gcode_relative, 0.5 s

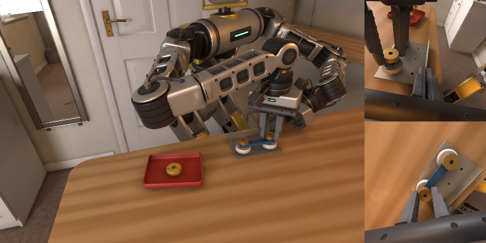R 362 -212 827, 0 0 -100, -97 -25 0, 24. L 317 -165 802, -50 -74 -45, -83 56 0, 3. Base. Camera 613 -709 1189, -67 55 -51, 67 73 -9

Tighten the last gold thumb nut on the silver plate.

T1 G91 G1 X-0.6 Y-0.6 Z-0.1 A0.3 B0.4 C-12.2 S0.0
T2 G91 G1 X0.0 Y0.0 Z0.0 A0.0 B0.0 C0.0 S0.5
